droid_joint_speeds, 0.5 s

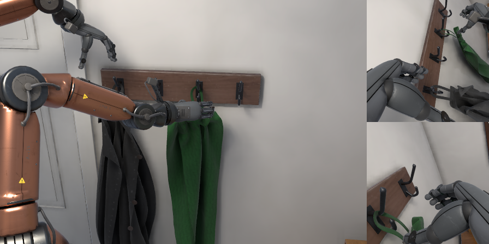R joints -75 52 -72 109 16 -20 92, 613 -16 1595, 78 55 -30, 59 -81 6, 64, tips 12 1 105, 18 78 106, 3 78 105, -10 78 102. L joints -15 -5 13 89 -33 71 25, 400 156 1726, 0 0 -100, -100 0 0, 81, tips 13 10 103, 18 -89 104, 3 -89 105, -11 -90 102. Torso joints 512. Camera -92 -838 2098, 55 70 -46, 78 -62 0

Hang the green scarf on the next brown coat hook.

[-0.01, -0.52, 0.03, 0.35, -0.39, -0.20, -0.12, 0.00, 0.000, -0.013, -0.002, 0.000, 0.014, -0.002, 0.000, 0.013, 0.000, 0.000, 0.013, 0.000, 0.00, 0.00, 0.00, 0.00, 0.00, 0.00, 0.00, 0.00, 0.000, 0.000, 0.000, 0.000, 0.000, 0.000, 0.000, 0.000, 0.000, 0.000, 0.000, 0.000, 0.000]
